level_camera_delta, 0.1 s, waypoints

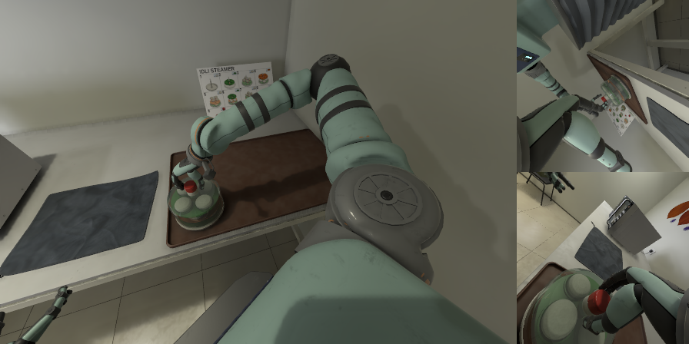R -201 413 325, 2 100 0, -100 2 2, 46, tips 13 10 104, 17 69 106, 4 69 105. L -420 408 36, -34 21 91, -94 0 -35, 81, tips 13 10 103, 18 -89 104, 3 -90 105. Base. Head -44 47. Camera 1548, 0 73 68, 100 0 0

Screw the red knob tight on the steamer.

R498499501499476501501t500500500i500500500m500500500 L499500500t500500500i500500500m500500500 B500500500 E502500
